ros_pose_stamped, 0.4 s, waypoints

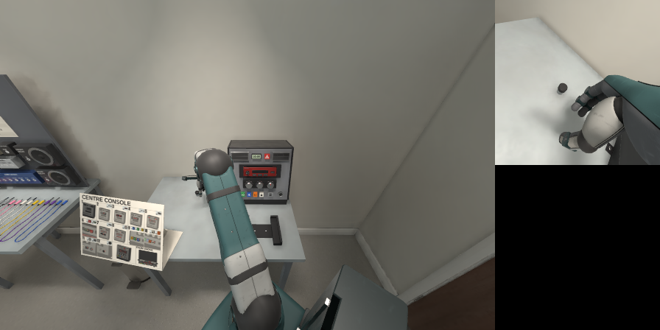R 644 -247 124, -5 24 -97, 75 -64 -19, 40, tips 15 20 124, 21 74 125, 4 75 125. Base. Head -50 36. Camera -3 106 808, 52 -62 -58, -77 -64 0
pose: {position: {x: 0.6442, y: -0.2472, z: 0.1238}, orientation: {x: -0.904, y: -0.409, z: -0.028, w: 0.118}}
gripper: {position: 0.0400}
thumb: {thumb_x: 0.0151, thumb_y: 0.0195, thumb_z: 0.1240}
index: {index_x: 0.0210, index_y: 0.0743, index_z: 0.1255}
middle: {middle_x: 0.0041, middle_y: 0.0746, middle_z: 0.1253}
base: {forward: 0.0000, left: 0.0000, turn_left: 0.000}
head: {pan: -0.872, tilt: 0.622}

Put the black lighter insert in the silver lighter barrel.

pose: {position: {x: 0.7318, y: -0.2540, z: 0.0955}, orientation: {x: -0.799, y: -0.597, z: 0.059, w: 0.036}}
gripper: {position: 0.0401}
thumb: {thumb_x: 0.0152, thumb_y: 0.0197, thumb_z: 0.1243}
index: {index_x: 0.0210, index_y: 0.0741, index_z: 0.1255}
middle: {middle_x: 0.0041, middle_y: 0.0743, middle_z: 0.1255}
head: {pan: -0.874, tilt: 0.622}
